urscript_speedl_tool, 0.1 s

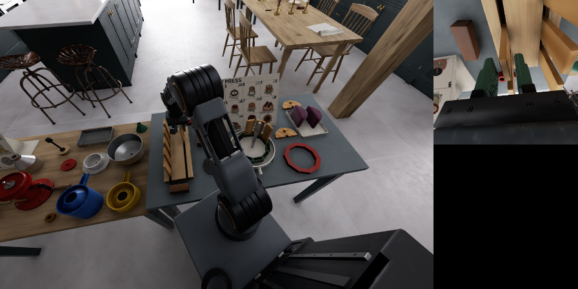R -186 624 538, 0 100 0, -98 0 -19, 28. Base. Camera 1522, 0 82 57, 100 0 0

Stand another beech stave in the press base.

speedl(in_tool([-0.001, 0.000, 0.021, 0.00, 0.00, 0.00]), a=5)
rq_move(178)
set_base([0.000, 0.000, 0.00])
